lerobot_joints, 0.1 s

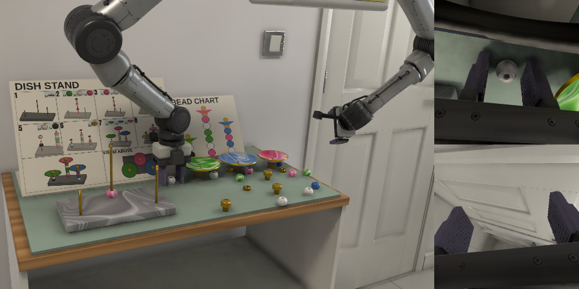R joints 1 55 -81 106 -52 -79 38, 249 -343 925, 83 -30 -47, 44 -16 88, 94. L joints 10 54 -81 104 23 -53 70, 182 296 843, 0 0 -100, 0 -100 0, 41. Torso joints 775. Base. Camera -898 745 1304, 84 -46 -29, -46 -88 5
{"right_j1.pos": 1.3, "right_j2.pos": 54.8, "right_j3.pos": -81.1, "right_j4.pos": 105.6, "right_j5.pos": -52.4, "right_j6.pos": -78.6, "right_j7.pos": 37.5, "right_grip.pos": 100, "left_j1.pos": 10.3, "left_j2.pos": 54.4, "left_j3.pos": -80.6, "left_j4.pos": 103.9, "left_j5.pos": 22.8, "left_j6.pos": -53.1, "left_j7.pos": 70.3, "left_grip.pos": 44, "t1.pos": 774.9, "forward.pos": 0.0, "left.pos": 0.0, "turn_left.pos": 0.0}

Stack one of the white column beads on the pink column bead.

{"right_j1.pos": 1.3, "right_j2.pos": 54.8, "right_j3.pos": -81.1, "right_j4.pos": 105.6, "right_j5.pos": -52.4, "right_j6.pos": -78.6, "right_j7.pos": 37.5, "right_grip.pos": 100, "left_j1.pos": 10.4, "left_j2.pos": 54.4, "left_j3.pos": -80.6, "left_j4.pos": 103.9, "left_j5.pos": 22.8, "left_j6.pos": -53.1, "left_j7.pos": 70.3, "left_grip.pos": 1, "t1.pos": 774.9, "forward.pos": 0.0, "left.pos": -0.2, "turn_left.pos": 0.0}
